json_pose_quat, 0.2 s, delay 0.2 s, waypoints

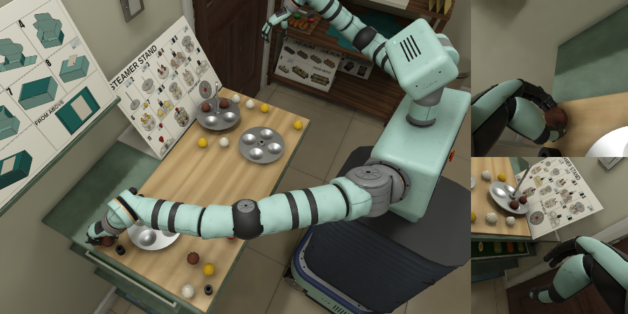R 642 -227 1027, 0 0 -100, 71 71 0, 45, tips 12 11 105, 20 68 105, 5 68 106. L 629 660 883, 0 0 -100, -71 -71 0, 28, tips 13 -20 104, 20 -60 105, 5 -61 105. Base. Camera 126 767 1795, 33 -49 -81, -81 -58 1
{"right": {"position": [0.642, -0.227, 1.027], "rotation": [0.001, -0.381, -0.924, -0.001], "gripper": 0.045, "thumb": [0.012, 0.011, 0.105], "index": [0.020, 0.068, 0.105], "middle": [0.005, 0.068, 0.106]}, "left": {"position": [0.629, 0.660, 0.883], "rotation": [0.002, 0.924, -0.381, 0.002], "gripper": 0.028, "thumb": [0.013, -0.020, 0.104], "index": [0.020, -0.060, 0.105], "middle": [0.005, -0.061, 0.105]}, "base": [0.000, 0.000, 0.000]}

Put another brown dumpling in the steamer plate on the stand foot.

{"right": {"rotation": [0.003, -0.378, -0.926, 0.000], "thumb": [0.013, 0.011, 0.105]}, "left": {"position": [0.630, 0.648, 0.892], "rotation": [-0.001, 0.924, -0.381, -0.001], "gripper": 0.012, "thumb": [0.013, -0.028, 0.102], "index": [0.020, -0.055, 0.104], "middle": [0.005, -0.057, 0.104]}, "base": [0.001, 0.000, 0.001]}
